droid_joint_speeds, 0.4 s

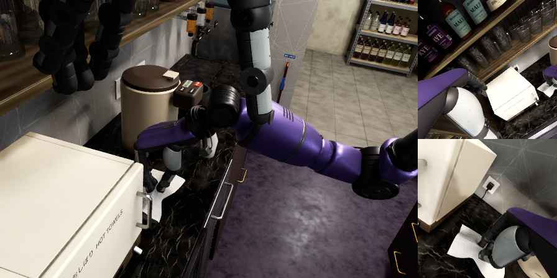R joints 9 25 -6 108 19 -73 14, 738 -445 978, 4 0 -100, 100 0 4, 2, tips 26 63 218, 42 90 220, 11 92 220, -17 75 98, -39 73 89. L joints 113 14 -81 117 -101 101 -80, 561 -38 1508, 0 0 -100, -100 0 0, 168, tips 26 18 216, 37 -182 218, 7 -183 219, -22 -184 213, -49 -181 180. Torso joints 740. Camera 442 299 1671, 17 -82 -54, -95 -28 12

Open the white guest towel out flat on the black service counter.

[-0.39, 0.02, 0.13, 0.35, -0.11, 0.29, 0.06, 1.00, 0.000, 0.000, 0.000, 0.000, 0.000, 0.000, 0.000, 0.000, 0.000, 0.000, 0.000, 0.000, 0.000, 0.000, 0.000, 0.00, 0.00, 0.00, 0.01, 0.00, 0.00, 0.01, 0.00, 0.000, 0.000, 0.000, 0.000, 0.000, 0.000, 0.000, 0.000, 0.000, 0.000, 0.000, 0.000, 0.000, 0.000, 0.000, 0.000]
